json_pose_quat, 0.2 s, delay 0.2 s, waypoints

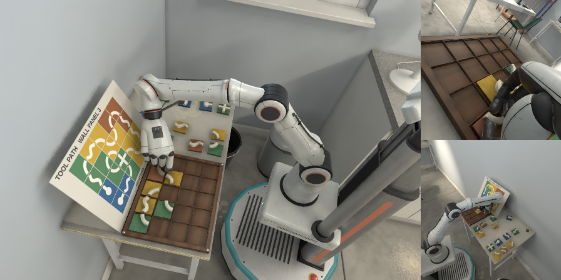R 599 205 17, -4 2 -100, -61 79 4, 6, tips 24 47 154, 25 84 156, 9 64 89, -14 61 79, -31 59 72. Base. Camera 312 756 930, 14 -62 -77, -93 -35 11
{"arm": {"position": [0.599, 0.205, 0.017], "rotation": [0.013, 0.320, -0.947, -0.017], "gripper": 0.006, "thumb": [0.024, 0.047, 0.154], "index": [0.025, 0.084, 0.156], "middle": [0.009, 0.064, 0.089], "ring": [-0.014, 0.061, 0.079], "little": [-0.031, 0.059, 0.072]}, "base": [0.000, 0.000, 0.000]}

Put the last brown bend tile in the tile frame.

{"arm": {"position": [0.599, 0.205, 0.021], "rotation": [0.012, 0.320, -0.947, -0.018], "gripper": 0.007, "thumb": [0.024, 0.045, 0.154], "index": [0.025, 0.085, 0.156], "middle": [0.009, 0.064, 0.088], "ring": [-0.015, 0.061, 0.079], "little": [-0.030, 0.059, 0.073]}}
